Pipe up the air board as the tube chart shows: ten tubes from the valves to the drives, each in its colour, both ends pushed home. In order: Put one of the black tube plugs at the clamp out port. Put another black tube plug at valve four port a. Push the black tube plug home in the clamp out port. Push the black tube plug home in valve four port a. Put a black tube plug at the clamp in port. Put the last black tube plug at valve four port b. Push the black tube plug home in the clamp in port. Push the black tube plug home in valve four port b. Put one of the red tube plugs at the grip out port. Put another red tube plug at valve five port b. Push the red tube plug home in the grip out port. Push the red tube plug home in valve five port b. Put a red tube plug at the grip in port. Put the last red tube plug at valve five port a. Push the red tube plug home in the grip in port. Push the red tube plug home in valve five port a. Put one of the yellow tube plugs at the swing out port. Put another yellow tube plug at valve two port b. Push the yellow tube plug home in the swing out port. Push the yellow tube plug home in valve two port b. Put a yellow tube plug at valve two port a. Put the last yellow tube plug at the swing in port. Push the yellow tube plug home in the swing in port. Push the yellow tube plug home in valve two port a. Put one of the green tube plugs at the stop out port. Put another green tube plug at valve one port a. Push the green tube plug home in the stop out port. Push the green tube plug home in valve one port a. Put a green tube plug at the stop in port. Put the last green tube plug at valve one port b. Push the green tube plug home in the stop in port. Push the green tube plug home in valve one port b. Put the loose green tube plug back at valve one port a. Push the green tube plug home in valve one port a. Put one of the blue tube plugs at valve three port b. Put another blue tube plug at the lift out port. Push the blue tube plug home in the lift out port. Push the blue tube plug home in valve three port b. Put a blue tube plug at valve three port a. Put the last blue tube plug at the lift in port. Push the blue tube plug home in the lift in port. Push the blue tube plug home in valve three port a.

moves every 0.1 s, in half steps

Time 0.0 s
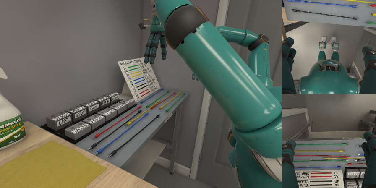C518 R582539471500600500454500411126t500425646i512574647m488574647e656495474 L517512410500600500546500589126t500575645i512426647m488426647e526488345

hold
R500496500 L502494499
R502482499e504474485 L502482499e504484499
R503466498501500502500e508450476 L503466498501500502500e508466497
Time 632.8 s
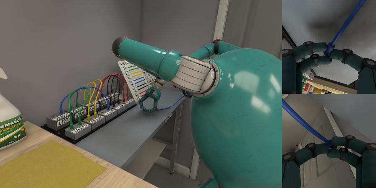C518 R583585506532592524483480597000t500492628i512512631m488503628e625503524 L507592455457587474581524447000t500509629i512489631m488498627e481505431

R500508500 L496520496t500492495i500514493m500498501
L497512497t500493496i500511494m500499500
L500506500t500498499i500504499m500501500
Rt500508494i500483486 L500502500t500501500i500499500m500501500
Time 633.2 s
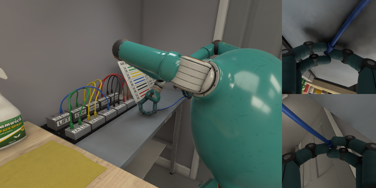C518 R583586506532592524483480597000t500492628i512512631m488503628e624503524 L507595454457586474581525447000t500509629i512489631m488497627e480506431

Lt500502500i500498500m500499500
Lt500503499i500497499m500496500
Lt500504499i500496499m500495500
Lt500506500i500495499m500490502
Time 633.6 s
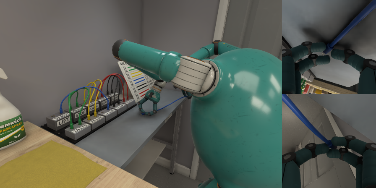C518 R583586506532592524483480597000t500492628i512512631m488503628e625503524 L507596454457586474581524447005t500513629i512486631m488494627e480506431

Li500498499m500491503
Lm500493503
Lt500501500m500496502
hold
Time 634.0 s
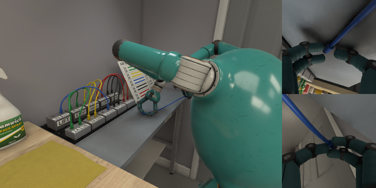C518 R583586506532592524483480597000t500492628i512512631m488503628e624503524 L507596454457586474581524447015t500517629i512484631m488486630e480506431

Lm500498501
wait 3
L501500501
L503500503
L506502503
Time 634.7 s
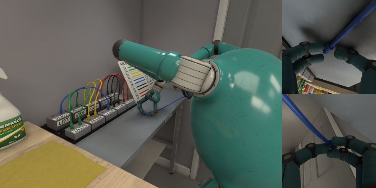C518 R583586506532592524483480597000t500492628i512512631m488503628e624503524 L507596455457586474581524447016t500517629i512484631m488484631e480507432

L507502504
L506502503
L501502501
L500502500
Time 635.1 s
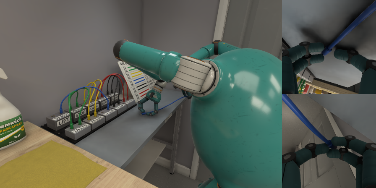C518 R583586506532592524483480597000t500492628i512512631m488503628e624503524 L508596455457586474581525447016t500517629i512484631m488484631e481507432

hold
hold
hold
L496500499500504500500
L493500496500508500500
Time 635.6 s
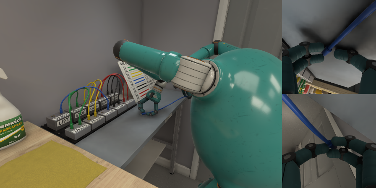C518 R583586506532592524483480597000t500492628i512512631m488503628e624503524 L508596455457586475580524446016t500517629i512484631m488484631e481507432

L493504496
L496506499500504500500
hold
hold
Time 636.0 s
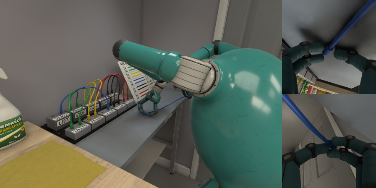C518 R583586506532592524483480597000t500492628i512512631m488503628e625503524 L507596455456587476579524443016t500517629i512484631m488484631e480507432

hold
Lt500495501i500505500
hold
Li500505500
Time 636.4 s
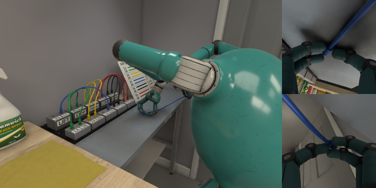C518 R583586506532592524483480597000t500492628i512512631m488503628e624504524 L507596455456587476579524443010t500513629i512487631m488484631e480507432

Lt500496500i500505500
Li500505500
Lt500499499i500502499m500503499
Lt500493494i500507496m500508496
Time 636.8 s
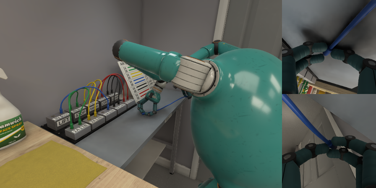C518 R583586506532592524483480597000t500492628i512512631m488503628e624503524 L507596455456587476579524443008t500512630i512489631m488484631e480507431

Lt500487490i500511493m500512493
Rt500507495 Lt500486489i500513492m500512493
Lt500485490i500514492m500509497
L500504500i500516492m500505499
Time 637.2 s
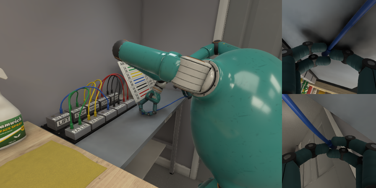C518 R583586506532592524483480597000t500492628i512512631m488503628e624503524 L507597455456587476578524443000t500509628i512488630m488497624e480507432

Lm500502501
Lt500487491i500517491
Lm500502500
hold
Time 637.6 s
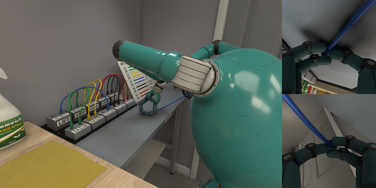C518 R583586506532592524483480597000t500492628i512512631m488503628e624503524 L507596455456587476578525443000t500508628i512488630m488498625e480507432

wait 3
L500502500
hold
L500498500
L501494501
L503486503t500489492i500516491m500500499
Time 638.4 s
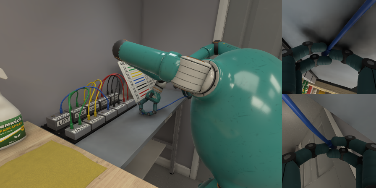C518 R583586506532592524483480597000t500492628i512512631m488503628e624503524 L507596455456587476579524443000t500508628i512488631m488498625e480507432

R500498500 L506476503t500492495i500513493m500498501
R500490500 L508462506t500496497i500511495m500495502
R500480500 L513450507e513462501
R500466500 L514438508t500494496i500512494m500497502e513456499
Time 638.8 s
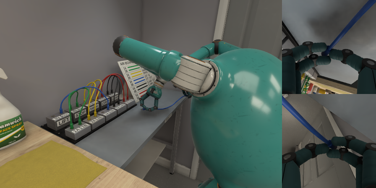C518 R583583506532592524483480597000t500492628i512512631m488503628e625502524 L509588456456587476579524443000t500509629i512488631m488496626e482501431

R500460500 L516432510t500492495i500513493m500500501
R500464500 L513444507t500491494m500501500
R500474500 L507462504t500490494i500515492m500503500
R500488500 L503482503m500502500
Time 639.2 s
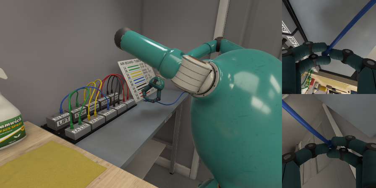C518 R583576506531592524483480597000t500492628i512512631m488503628e627498523 L511576457456587476578524443000t500509629i512488631m488497625e483494430

L501494501
hold
Lt500493496i500513494m500497502
Lt500494496i500512494
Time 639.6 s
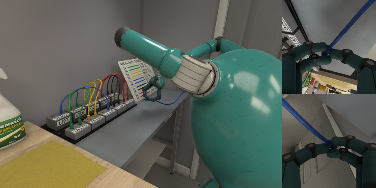C518 R583576506532592524483480597000t500492628i512512631m488503628e627498523 L511576457456586476579524443000t500509630i512489632m488497626e483494430

hold
Lt500491494i500514492m500500501
Lt500490493i500515491m500502499
hold
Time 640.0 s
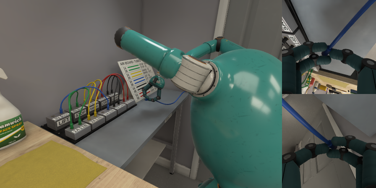C518 R583576506532592524483480597000t500492628i512512631m488503628e627498523 L511576457456586476579524443000t500509630i512489632m488497626e483494430

Lm500501500
hold
Lt500493496i500512493m500497502
Lt500492495i500513492m500498501
Lt500491494i500515491m500499500
